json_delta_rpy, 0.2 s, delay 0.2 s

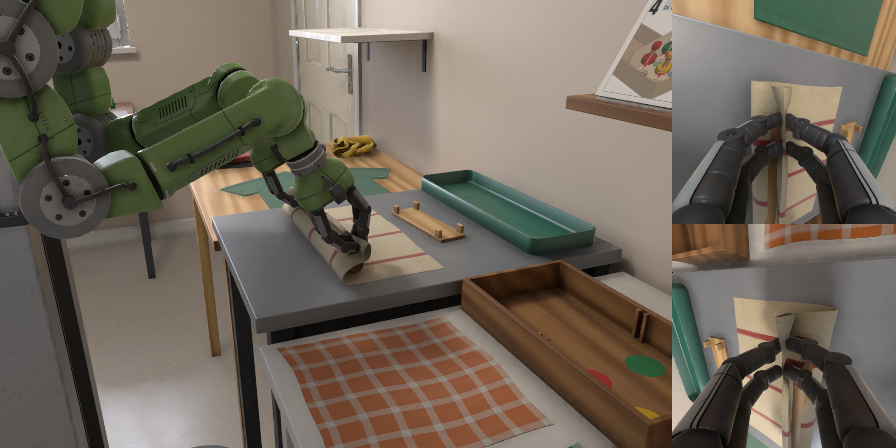R 404 -128 56, 47 4 -88, -88 -8 -47, 0, tips 18 -5 148, 18 9 147, -18 6 148, -18 -9 148. L 381 116 55, 47 5 -88, 88 8 47, 0, tips 18 5 147, 18 -9 148, -18 -7 147, -18 7 147. Base. Camera 106 -950 414, 29 89 -36, 95 -32 -2

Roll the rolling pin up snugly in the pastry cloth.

{"right": {"position": {"x": 1.2, "y": 0.3, "z": 0.5}, "thumb": {"thumb_x": 0.1, "thumb_y": -28.6, "thumb_z": 13.3}, "index": {"index_x": 0.0, "index_y": 33.5, "index_z": 20.0}, "middle": {"middle_x": 0.0, "middle_y": 36.5, "middle_z": 21.4}, "ring": {"ring_x": 0.0, "ring_y": -33.2, "ring_z": 20.0}}, "left": {"position": {"x": 0.8, "y": -0.1, "z": 1.0}, "thumb": {"thumb_x": -0.1, "thumb_y": 27.5, "thumb_z": 12.4}, "index": {"index_x": 0.0, "index_y": -34.2, "index_z": 19.1}, "middle": {"middle_x": 0.0, "middle_y": -34.2, "middle_z": 19.6}, "ring": {"ring_x": 0.0, "ring_y": 34.1, "ring_z": 18.6}}}
